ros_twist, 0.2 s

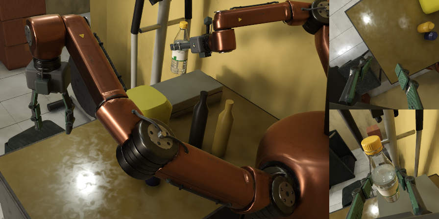R 817 -76 294, 88 -11 -47, -13 -99 -1, 61. L 594 590 326, 0 0 -100, -71 -71 0, 70. Camera -193 928 989, 59 -56 -58, -64 -77 9

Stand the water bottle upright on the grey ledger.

right_twist: {linear: {x: 0.008, y: -0.034, z: -0.096}, angular: {x: -0.02, y: 0.00, z: 0.00}}
right_gripper: {position: 0.053}
left_twist: {linear: {x: 0.000, y: 0.000, z: 0.000}, angular: {x: 0.00, y: 0.00, z: 0.00}}
left_gripper: {position: 0.070}
